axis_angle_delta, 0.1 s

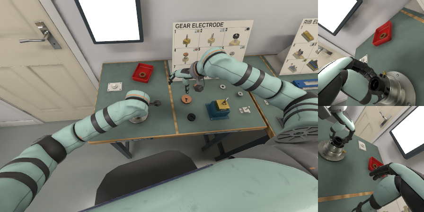R 415 -224 973, 0 0 -100, 82 57 0, 76, tips 13 -5 105, 20 84 105, 5 84 106. L 416 -18 902, 3 1 -100, -98 -17 -3, 31, tips 12 -15 104, 21 -58 106, 5 -60 105. Base. Head -17 56. Camera 90 -23 1426, 48 -16 -86, -30 -96 2

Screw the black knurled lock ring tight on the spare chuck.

right position: 0.0 0.0 0.0; gripper: 7.7; middle: 0.0 0.1 0.0
left position: -0.1 0.0 0.0; rotation: 0.03 0.05 -1.00 1.5; gripper: 1.4; thumb: 0.2 -1.8 -0.3; index: -0.1 0.5 -0.2; middle: 0.0 0.5 -0.2
base: 0.0 0.0 0.0
head: 0.1 0.0
